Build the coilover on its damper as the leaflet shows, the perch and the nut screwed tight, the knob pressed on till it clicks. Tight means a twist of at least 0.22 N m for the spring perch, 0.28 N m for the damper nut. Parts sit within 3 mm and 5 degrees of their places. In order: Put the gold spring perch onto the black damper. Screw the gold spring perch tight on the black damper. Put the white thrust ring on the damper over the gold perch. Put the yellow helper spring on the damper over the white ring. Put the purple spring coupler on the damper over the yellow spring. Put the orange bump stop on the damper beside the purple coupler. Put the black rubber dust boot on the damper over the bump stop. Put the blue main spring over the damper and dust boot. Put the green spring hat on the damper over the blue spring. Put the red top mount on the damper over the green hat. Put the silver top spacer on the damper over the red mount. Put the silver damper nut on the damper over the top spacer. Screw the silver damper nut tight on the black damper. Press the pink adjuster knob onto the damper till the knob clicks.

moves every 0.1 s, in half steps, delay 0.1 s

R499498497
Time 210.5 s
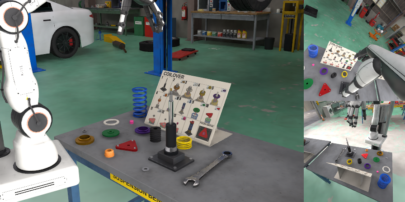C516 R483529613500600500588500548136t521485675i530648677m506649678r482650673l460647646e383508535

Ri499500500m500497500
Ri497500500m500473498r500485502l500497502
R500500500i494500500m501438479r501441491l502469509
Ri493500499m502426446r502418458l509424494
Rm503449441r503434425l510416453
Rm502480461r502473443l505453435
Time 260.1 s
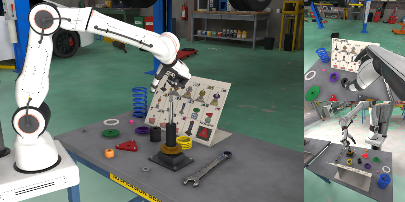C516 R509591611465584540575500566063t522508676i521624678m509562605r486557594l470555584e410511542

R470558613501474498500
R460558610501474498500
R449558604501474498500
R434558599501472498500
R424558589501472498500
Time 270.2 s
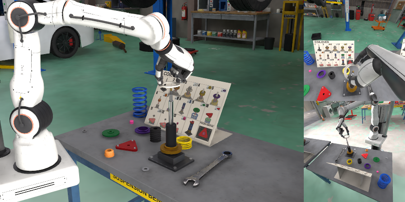C516 R513572568479586546592501540034t521531676i522608678m509564589r486561580l469559572e397508538

hold
R506510505
R511528508
R509556505
R504578500
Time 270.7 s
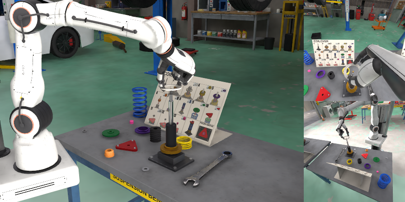C516 R515577570478586545591502540034t521531676i522608678m509564589r486561580l469559572e398509538

R498594499
R498600499
R498600499
R498600499
R498586499498502499500
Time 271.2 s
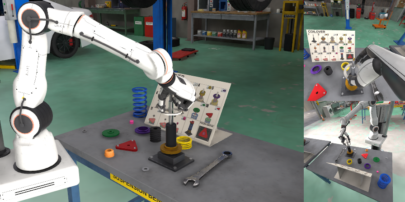C516 R515602570478586546591502541034t521531676i522608678m509564589r486561580l469559572e405510537

R496578498
R496570498
R496568498
R496566498
R496564498
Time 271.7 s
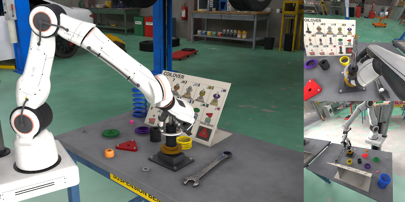C516 R515623569478586545591502540034t521531676i522608678m509564589r486561580l469559572e414512536

R497554496
R497548496
R498534499
R499524502
R499510502
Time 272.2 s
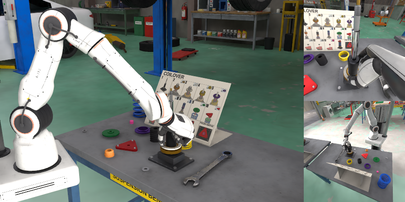C516 R515636569478586545592502540034t521531676i522608678m509564589r486561580l469559572e422515534

hold
hold
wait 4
Rt501509498i501492499m500500501r500500501l500500501
Rt500498500i500500501m500499507r500497504l501498505
Rt500486500i500508500m500501510r500499507l501497509
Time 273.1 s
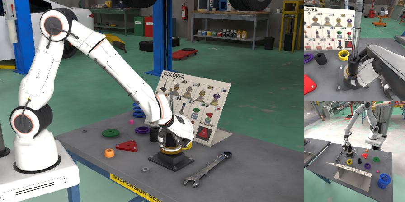C516 R515637569479587545592502540034t522531676i522608678m509563590r486561580l469559573e423515534

Rt500482500i499511500m500499513r500498507l501498506
Rt500486500i499512500m500499509
R497498501i500505500r500500503l500500502
Ri500501500r500500503
Ri500499500r500500503l500500502
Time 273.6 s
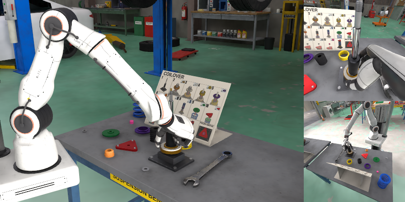C516 R515637569479587545592502540057t521513676i521620678m509562605r486558589l469556581e423515534

Rr500500503l501500502
Rr500500503l501500502
Rr500499502
Rl500499501
hold
R501486498t500495500i500505500
R502464496
R503436495
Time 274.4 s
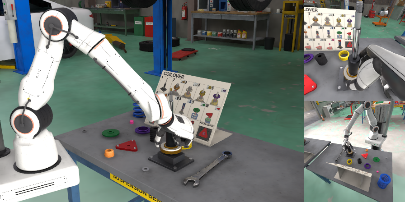C516 R515636569479587545592502540058t521512676i521621678m509562605r486557594l469555584e422515534

R503410495
R502392496
R501384498
R500378500
R496380498
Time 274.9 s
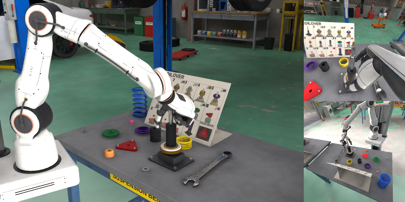C516 R516612568479587545592501539064t521508676i521624678m509562605r486557594l469555584e409511536

R497382496
R498380495
R500380496502500501500
R499378497502504501500
R501380503501518503500
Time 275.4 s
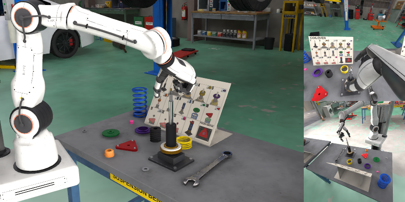C516 R515580567480587545592501539064t521508676i521625678m509562605r486557594l469555584e399509538

R503380511501534503500
R507392526500544500500
R514410546501544498500
R518432559498542499500
R521458563498542499500
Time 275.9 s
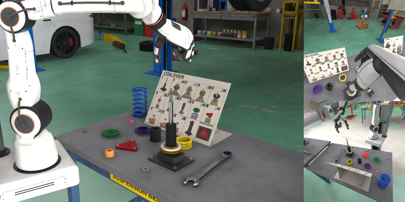C516 R518551573494586550600502509064t521508676i521624678m509562605r486557594l469555584e387508540

R521478563501540498500
R520498560501538498500
R518520559499538497500
R514538559499538497500
R513552557501536498500
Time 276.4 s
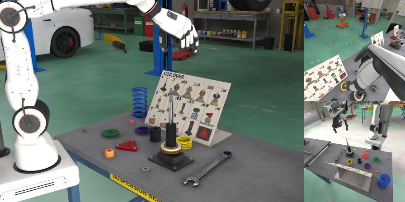C516 R525547589512587548596502472064t521508676i521625678m509562605r486557594l469555584e385508538

R512564549501538498500
R512574542500538500500
R508582536501540498500
R503596529500544500500
R500610522500548500500
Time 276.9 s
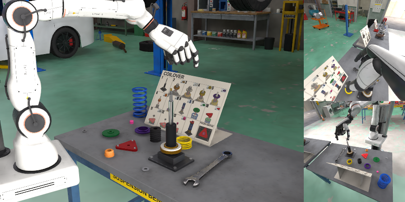C516 R529564601529587541580501440064t521508676i521625678m509562605r486557594l469555584e391508541

R500620518500552500500
R500626513500554500500
R497632510497556501500
R496630507497554501500
R497630505500554500500
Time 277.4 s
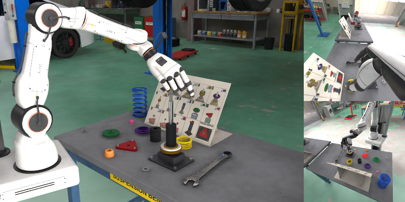C516 R530596605545586522543501410064t521508676i521625678m509562605r486557594l469555584e407512555

R499630502500554500500
R501622503499552502500
R501606503501546503500
R497580501502534501500
R496550498500520500500
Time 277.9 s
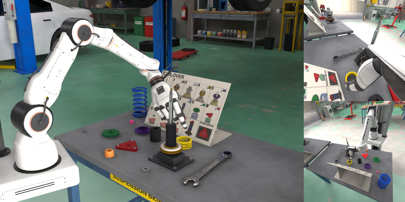C516 R530630605550586497494500400064t521508676i521625678m509562605r486557594l469555584e429528578

R498522499500508500500
hold
hold
R499498497502500501500
hold
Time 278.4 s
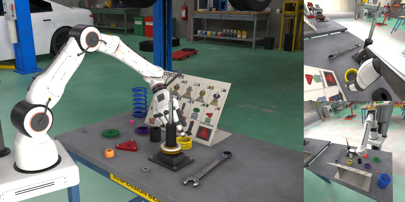C516 R530637605550586492485500401064t521508676i521625678m509562605r486557594l469555584e433533582

hold
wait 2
R499498497
R500498496
hold
hold
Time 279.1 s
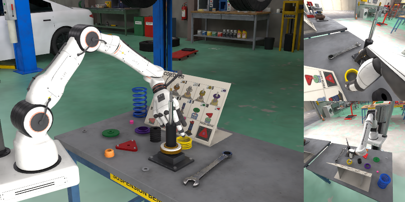C516 R530637605550586493485500401064t521508676i521625678m509562605r486557594l469555584e433533581

R498498499
hold
R497514501
R498534504
R498548504
R501548503
R500538500
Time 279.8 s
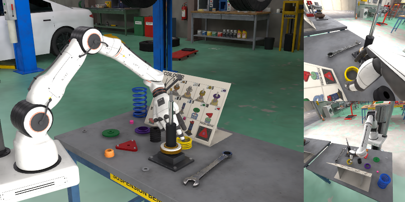C516 R530643606550586492485500401064t521508676i521625678m509562605r486557594l469555584e435535584

R501528498
R499514497
hold
hold
Rt500503500i500499500
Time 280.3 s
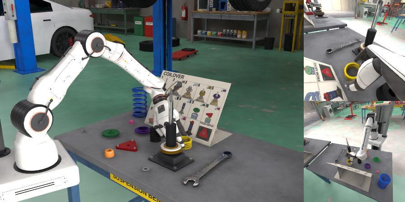C516 R530650606550586493485500401064t521508676i521625678m509562605r486557594l469555584e437538586

Rt500507500i500495500
hold
Rt500505500i500495500
Rt500505500i500495500
Ri500495500
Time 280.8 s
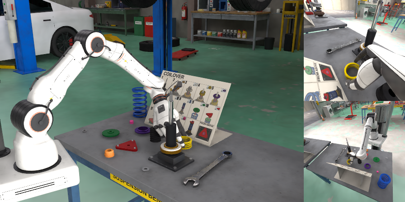C516 R530650606550586493485500401054t522516676i521618678m509562605r486557594l469555584e437538585

Rt500504500i500495500
Rt500504500i500495500
Rt500504500i500495500
Rt500502500i500497500
Rt500508499i501492499m500500497r500500497l501501497
Rt500514499i501486499m500499495r500500496l501501496
Rt501514499i502485499r500500496l501501496
